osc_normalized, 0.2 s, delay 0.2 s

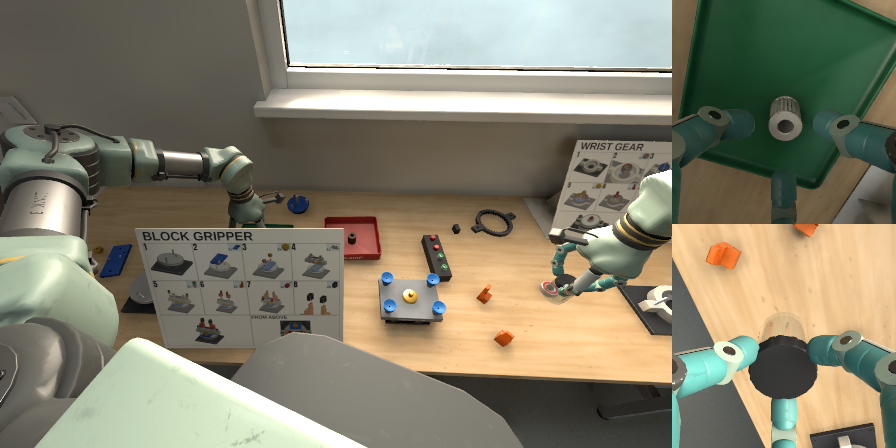R 516 -317 1040, 0 1 -100, 89 -45 0, 37, tips 0 -27 146, 23 12 146, -24 14 146. L 474 426 916, 0 0 -100, -35 -94 0, 44, tips 0 30 147, 26 -15 146, -27 -15 146. Base. Head 21 49. Camera 99 29 1522, 61 24 -75, 36 -93 0

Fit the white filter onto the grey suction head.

[0.000, 0.000, 0.000, 0.000, 0.000, 0.000, 0.69, 0.000, 0.000, 0.000, 0.000, 0.000, 0.000, 0.000, 0.000, 0.000, 0.001, 0.001, -0.058, 0.000, 0.000, 0.000, 0.37, 0.000, 0.000, 0.000, 0.000, 0.000, 0.000, 0.000, 0.000, 0.000, 0.000, 0.000, 0.000, 0.000, 0.000]
